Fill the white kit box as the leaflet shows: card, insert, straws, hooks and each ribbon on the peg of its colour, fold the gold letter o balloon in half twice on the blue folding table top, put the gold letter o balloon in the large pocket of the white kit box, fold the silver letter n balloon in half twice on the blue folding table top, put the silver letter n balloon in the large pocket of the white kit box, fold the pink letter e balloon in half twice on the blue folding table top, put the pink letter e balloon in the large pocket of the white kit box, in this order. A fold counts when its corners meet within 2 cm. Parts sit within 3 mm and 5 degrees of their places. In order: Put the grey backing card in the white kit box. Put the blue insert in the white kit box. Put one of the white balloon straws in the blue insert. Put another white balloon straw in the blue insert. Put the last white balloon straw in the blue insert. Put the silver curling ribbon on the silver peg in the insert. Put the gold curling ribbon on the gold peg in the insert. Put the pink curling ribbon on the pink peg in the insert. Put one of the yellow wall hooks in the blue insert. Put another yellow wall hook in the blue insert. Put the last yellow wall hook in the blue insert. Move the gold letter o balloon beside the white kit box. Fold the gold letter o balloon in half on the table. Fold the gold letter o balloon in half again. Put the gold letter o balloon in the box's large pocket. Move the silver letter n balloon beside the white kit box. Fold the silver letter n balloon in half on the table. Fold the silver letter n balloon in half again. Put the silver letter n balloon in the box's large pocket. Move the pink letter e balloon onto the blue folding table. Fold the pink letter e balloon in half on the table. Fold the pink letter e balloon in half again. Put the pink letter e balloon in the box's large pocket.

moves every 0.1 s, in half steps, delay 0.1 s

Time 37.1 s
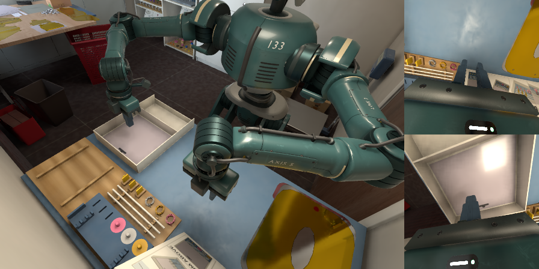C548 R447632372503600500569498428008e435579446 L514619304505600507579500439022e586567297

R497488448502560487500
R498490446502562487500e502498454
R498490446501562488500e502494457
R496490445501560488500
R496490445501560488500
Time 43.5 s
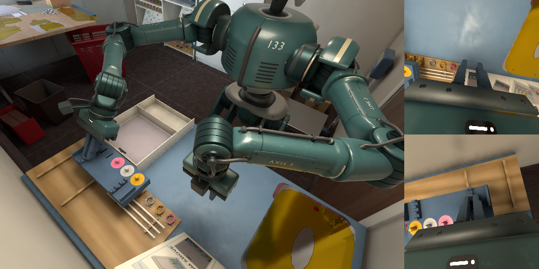C548 R427625337464581454421500562009e435581439 L514619304505600507579500439022e586568297

R483500602
R480500603
R480500603
R482498601
R483498592
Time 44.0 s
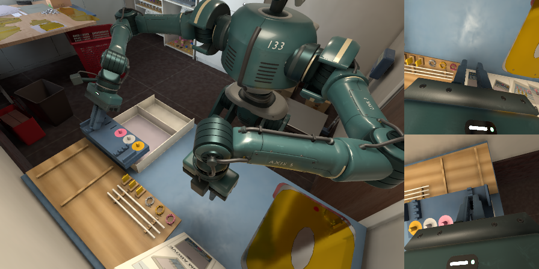C548 R422625366464581454421500561009e439577468 L514619304506600507579500439022e586568297

R487500570
R491500546
R496500522
hold
hold
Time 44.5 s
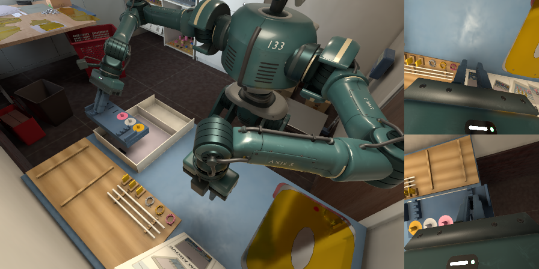C548 R420625380464581454421499561009e444574479 L514619304506600507579500439022e586568297

hold
R500494500e500490500 L500494500e500490500
R500480500e500478500 L500482500e500476500
R500466500e500464500 L500466500e500464500
R500460500e500458500 L500460500e500458500
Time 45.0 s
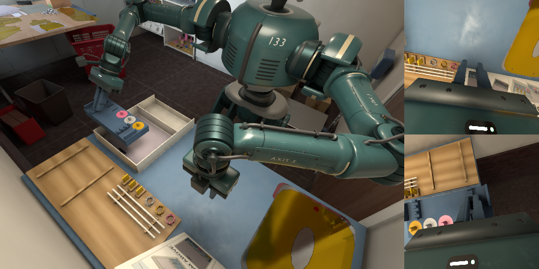C548 R420620380464581455421499561009e443570479 L514615304505600507579500439022e586563297

R500460500e500458500 L500462500e500460500
R500472500e500470500 L500472500e499472502
hold
hold
hold
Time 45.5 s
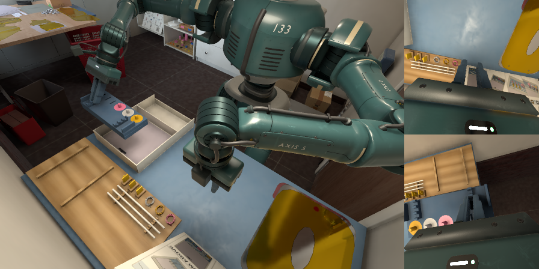C548 R420615380464581455421499561009e443563479 L514609304506600507579500439022e586557297

hold
B499501500
B497505500
B493513501
B489522501
B487527501
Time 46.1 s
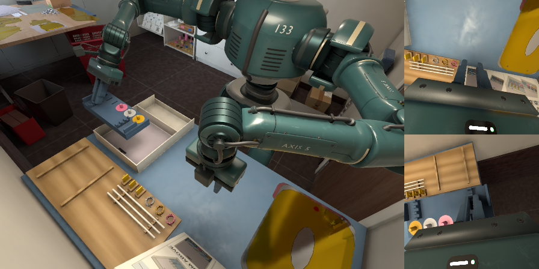C548 R424615379464582454421500561009e449563478 L518609303506600507579500439022e592557296

B487527502
B488524502
B491518501
B495510500
hold
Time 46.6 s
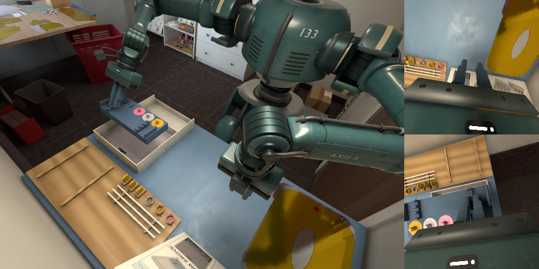C548 R439614375464581454421499561009e462563475 L533609300505600507580500439022e605557293

hold
hold
hold
hold
hold
R508506516
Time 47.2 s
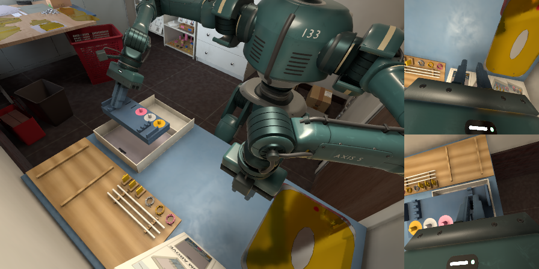C548 R439614375464581454421499561009e461563475 L533609300506600507579500439022e605557293

R521512536
R534518558
R544524574
R550528583
R549528585
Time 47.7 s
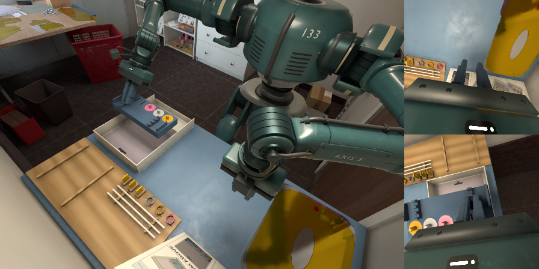C548 R447619389464581454421499561009e471558490 L533609300505600507579500439022e605557293

R547528581
R543526573500502497500e561472552
R530528550e540484530
R513528522500500500500
R505518506
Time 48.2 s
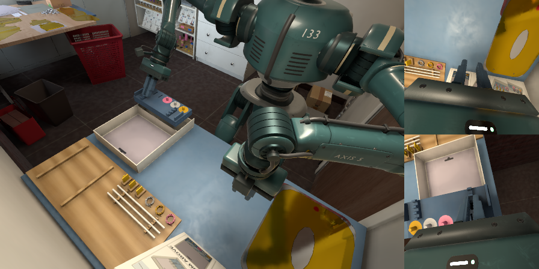C548 R457627407464581454421500562009e483552501 L533609300505600507579500439022e605557293

hold
hold
hold
R504504501496500495500
R509508502493500490500
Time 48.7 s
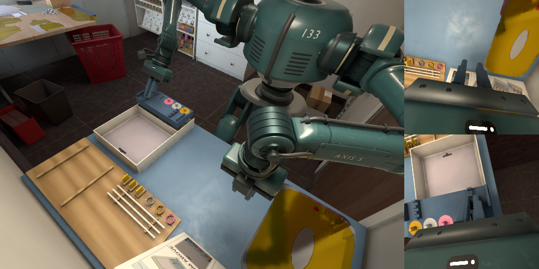C548 R458628408465581454421500561009e484551501 L533609300505600507579500439022e605557293

R506514502493500490500
R502520501495500494500
R497520500
R497516500498500499500
R491510498
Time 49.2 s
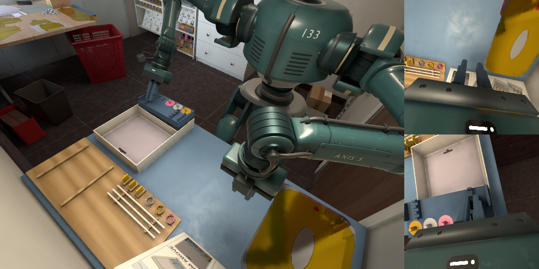C548 R459633408470581450421508561009e483552500 L533609300505600507579500439022e605557293

R487504498
R491504498
R496506502
R499510502503502502500
R500514500505502506500
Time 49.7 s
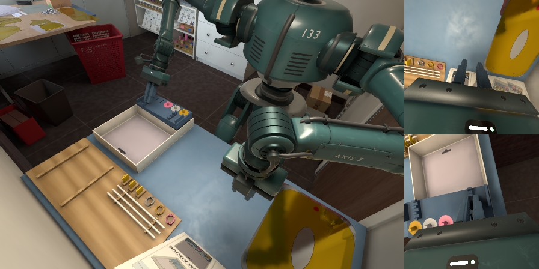C548 R457635408470581450421508561009e482553499 L533609300505600507579500439022e605557293

R502518497507500508500
R504518498508500509500
R504520498505500506500
R503522500
R503522500
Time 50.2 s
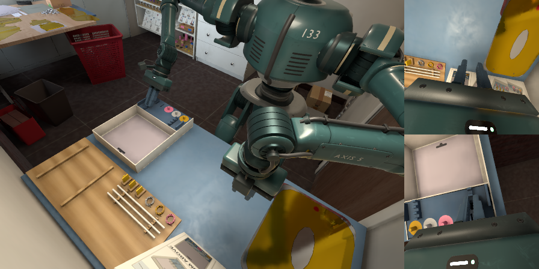C548 R457640408464582455421500562009e477556496 L533609300505600507579500439022e605557293

R500516500
R500508500
hold
hold
R502500501500500500516
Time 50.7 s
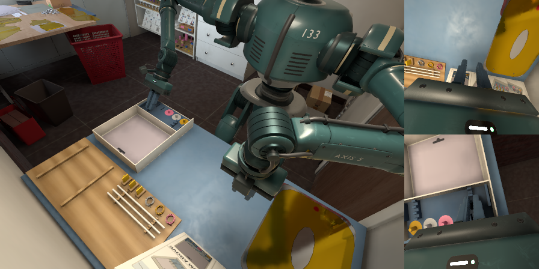C548 R458643408465582455421500562009e476557495 L533609300505600507579500439022e605557293

hold
R500500500
hold
hold
hold
R500496500 L500496500
